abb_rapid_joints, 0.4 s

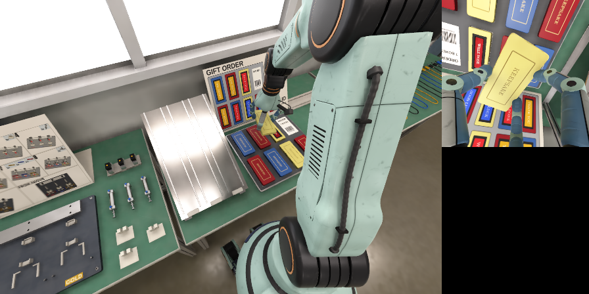R joints 27 20 109 6 45 -105, 396 -206 971, 0 2 -100, 28 96 1, 66, tips 0 -48 147, 31 22 146, -31 22 146. Torso joints 278. Base. Head -28 56. Camera 35 177 1516, 49 -26 -83, -47 -88 0
MoveAbsJ [27.4,19.6,108.9,6.1,45.3,-105.0], vmax, fine, tool0;
g_MoveTo 66.4;
Set_thumb [0.0,-47.8,147.0];
Set_index [31.2,21.6,146.0];
Set_middle [-31.2,21.5,146.1];
Set_torso [277.7];
Set_base [0.0,0.0,0.0];
Set_head [-28.1,56.0];

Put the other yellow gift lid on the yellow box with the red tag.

MoveAbsJ [33.4,28.2,103.5,6.9,42.1,-122.2], vmax, fine, tool0;
g_MoveTo 51.3;
Set_thumb [0.0,-41.8,146.0];
Set_index [32.2,18.7,146.0];
Set_middle [-32.2,18.5,146.1];
Set_base [0.0,-0.1,0.0];
